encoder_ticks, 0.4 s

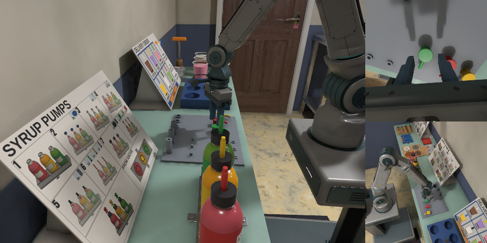R joints -11 21 -25 128 17 34 -53, 436 -53 860, 1 -1 -100, 44 -90 1, 41. Torso joints 455. Camera 471 778 1265, 9 -89 -45, -100 -10 0
1921,2282,1762,3505,2240,2436,1448,41,455

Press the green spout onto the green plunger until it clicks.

1926,2291,1769,3508,2248,2424,1443,41,455
